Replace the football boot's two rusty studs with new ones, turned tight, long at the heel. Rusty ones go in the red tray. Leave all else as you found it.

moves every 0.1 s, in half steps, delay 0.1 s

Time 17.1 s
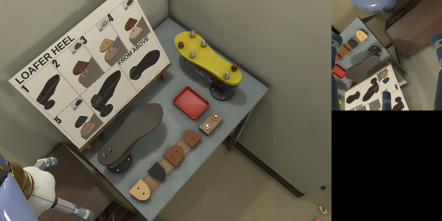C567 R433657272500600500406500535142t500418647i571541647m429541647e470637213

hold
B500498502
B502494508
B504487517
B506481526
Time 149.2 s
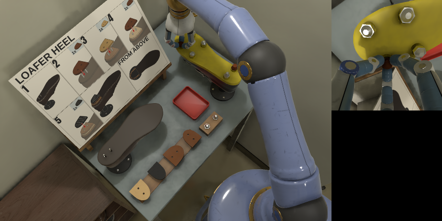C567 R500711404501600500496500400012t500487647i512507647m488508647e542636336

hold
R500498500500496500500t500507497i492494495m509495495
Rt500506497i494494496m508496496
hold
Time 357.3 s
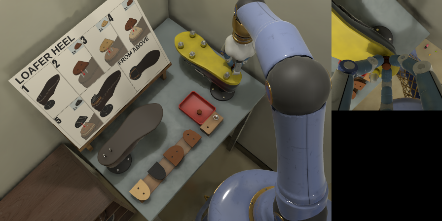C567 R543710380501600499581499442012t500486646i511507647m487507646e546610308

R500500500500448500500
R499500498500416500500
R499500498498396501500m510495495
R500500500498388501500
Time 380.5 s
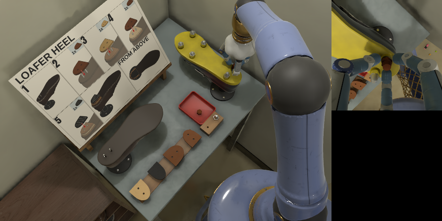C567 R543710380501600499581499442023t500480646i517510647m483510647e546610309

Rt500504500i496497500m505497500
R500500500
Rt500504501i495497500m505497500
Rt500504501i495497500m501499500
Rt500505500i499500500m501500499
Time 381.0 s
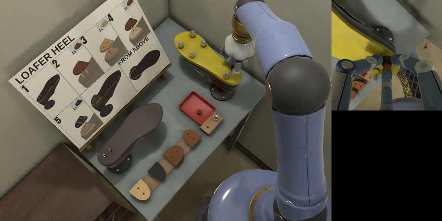C567 R543710380501600499581499441015t500484647i513507647m486508648e546610308

Rt500506499i500500499
Rt500503498i495497497m507497497
Rt500505497i490494495m511494495
Rt500508495i486492492m515491492
Ri487492493m513492493
R500500500500480500500i488493494
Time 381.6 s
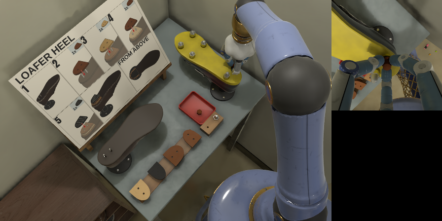C567 R543710380501600499581499441011t500487646i511507646m487507647e546610308

R500502500500448500500m513494493
R500502500500416500500t500505498i492496497m509496496
R500502500498396501500m509497496
R500502500498388501500e528496504
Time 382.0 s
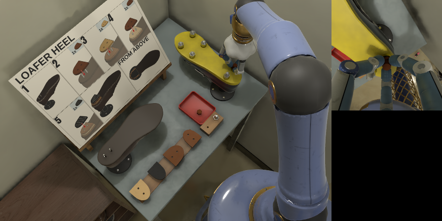C567 R543710380501600499596499472011t500487646i511507647m487507647e548610309

R502502499498384501500
R502502499498384501500
R502502499498382501500
R502502499498382501500
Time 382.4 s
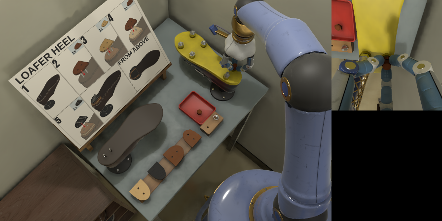C567 R544710380501600499586499550011t500487647i512506647m487507647e553609309

R502502499498384501500
R502502499498384501500
R503502501498382501500
R501502502500384500500
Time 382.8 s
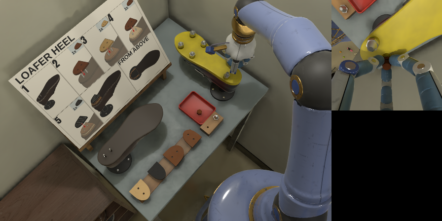C567 R544710380501600500520500598011t500487647i512507647m487507647e557609310

R501502502500384500500
R501502502497392499500
R501502502497404499500
R501502502500434500500
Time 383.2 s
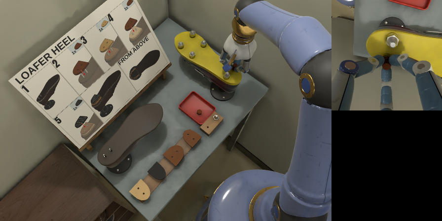C567 R544710380501600499436501577011t500487647i512506647m488507647e561609311

R501502502500468500500
hold
hold
R500500500
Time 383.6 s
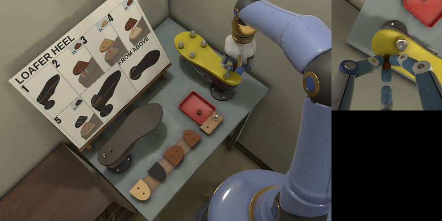C567 R543710380501600500421501561011t500487647i512506647m488507647e562609311

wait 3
Rt500505498i493496497m506498498
Rt500502499i497499499m502499499
Rt500499500i501500500m499500500
Rt500499500i501501500m499501500
Rt500498500i502501500m499501500
Rt500498500i502501500m498502500
Rt500495500i505503500m496503500
hold
Rt500498500i503502500m498501500
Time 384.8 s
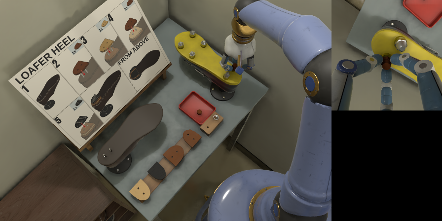C567 R543710381501600500421501561020t500482647i516508647m484509647e562609311

hold
R500500500500502500500m501500500
R501498502500516500500
R501496502500534500500
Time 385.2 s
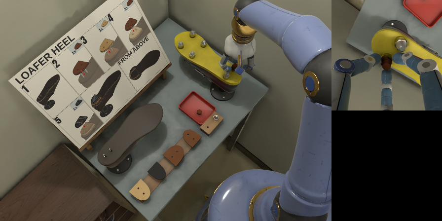C567 R543710381501600500422501562023t500481647i518510647m483510647e562609311

R501498502502564499500
R500500500502592499500
R500500500502606499500
R500500500502610499500
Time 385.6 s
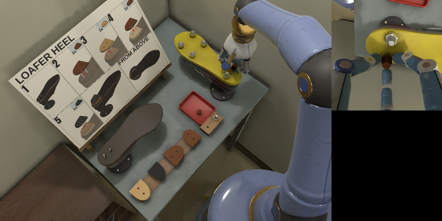C567 R544709381502600500473501596023t500481647i518510647m483510647e558609310

R500500500503610501500
R500500500503612501500
R500498500500612500500
R500498500500610500500
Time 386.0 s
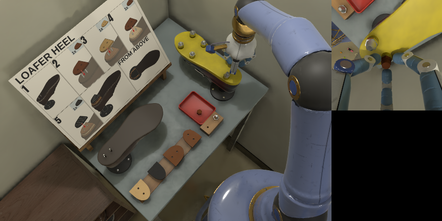C567 R544709380501600500542500591023t500481647i518510647m483510647e555609310

R500500500502610499500
R499500498502612499500
R499500498502612499500
R500500500502612499500
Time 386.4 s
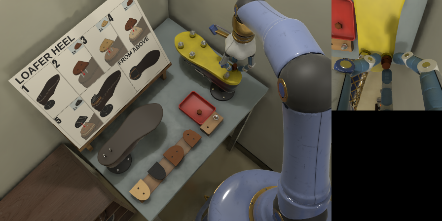C567 R543709380501600499594499534023t500481647i518510647m483510647e551609309

R500500500502612499500e487502498
R500500500502608499500
R500502500502586499500
R499504498500558500500
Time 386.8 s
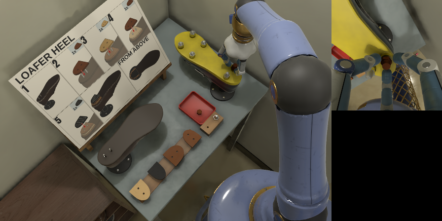C567 R543710380501600499591499458023t500481647i518510647m483510647e548610308

R500504500500528500500
R500502500500510500500
R500500500
hold
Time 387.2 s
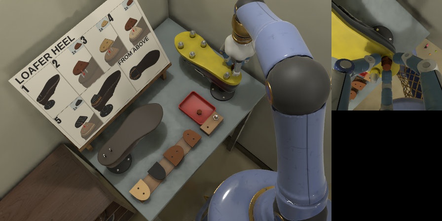C567 R543710380501600499581499441023t500481647i518510647m483510647e546610308

Rt500503500i496498500m503498500
Rt500506500i494497500m505497500
Ri494497499
Rt500506499i494497499m505497499
R500500500500496500500t500502499i497498499m503498499
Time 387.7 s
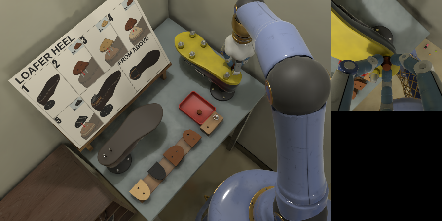C567 R543710380501600499581499441015t500485647i513508647m486508648e546610308

R500500500500470500500t500505497i493496496m507496496
R500500500500438500500t500508496i489493494m511493494
R500500500498410501500t500510495i488492493m513493493
R500498500498392501500
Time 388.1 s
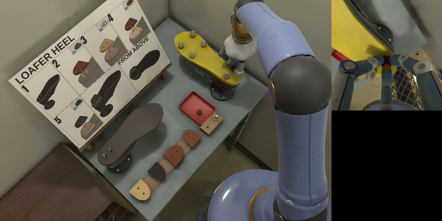C567 R543710380501600499597499477013t500486647i512507647m487507647e548610309

R500498500498386501500
R500498500498384501500
R500498500498384501500
R500498500499384503500
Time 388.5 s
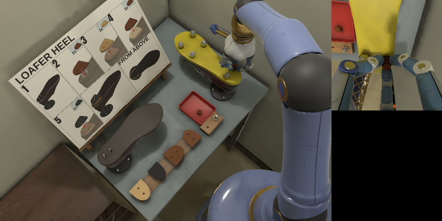C567 R544710380502600499588499547012t500486647i512507647m487507647e551610309

R500498500499384503500
R501498502498382501500
R501500502500384500500
R500500500500384500500
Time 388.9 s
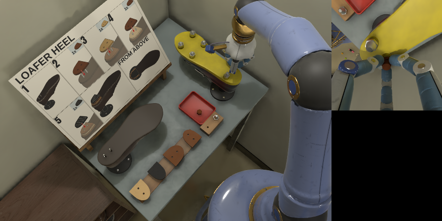C567 R544710380501600500513500599012t500486647i512506647m487507647e556609310

R500500500498386501500
R500500500497386499500
R500500500498396501500
R500500500498412501500e522502505
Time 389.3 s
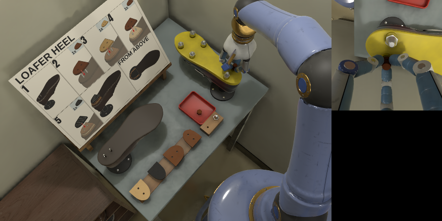C567 R544710381501600500438501578012t500486647i512506647m488507647e560609311

R501500502500446500500
hold
R500500500500496500500
Rt500508497i490496495m509494495
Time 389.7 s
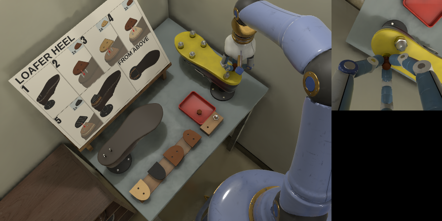C567 R543710381501600500421501561012t500486647i512506647m488507647e562610311

Rt500507497m508495496
Rt500505498i493497497m506496497
Rt500502499i497499499m502498499
Rt500499500i501500500m500500499
Ri501500500m499501500
Rt500498500i501501500m499501500
Rt500498500i502501500m498501500
Rt500496500i503502500m497502500
hold
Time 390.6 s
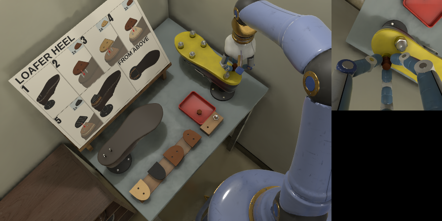C567 R543710381501600500421501561018t500483647i515507647m486509647e562610311

hold
Ri501501500
R500500500500502500500i500501499
R500496500500516500500
R500494500500534500500
